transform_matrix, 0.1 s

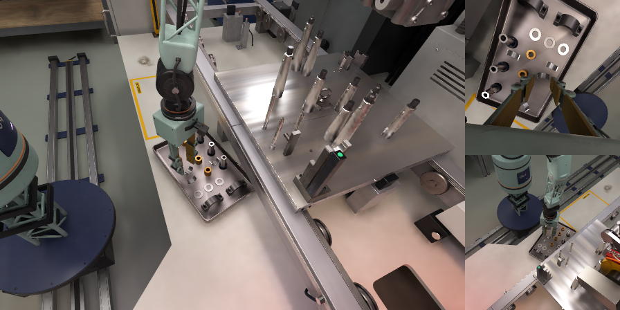R 570 -137 55, 0 0 -100, -85 -53 0, 46. Base. Camera 473 -614 727, 31 53 -79, 91 -39 9
matrix: 0.535 -0.845 0.001 0.570 -0.845 -0.535 -0.003 -0.137 0.003 0.001 -1.000 0.055; gripper: 0.046
base: 0.000 0.000 0.000

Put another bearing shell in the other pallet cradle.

matrix: 0.535 -0.845 0.002 0.570 -0.845 -0.535 -0.003 -0.137 0.004 0.000 -1.000 0.046
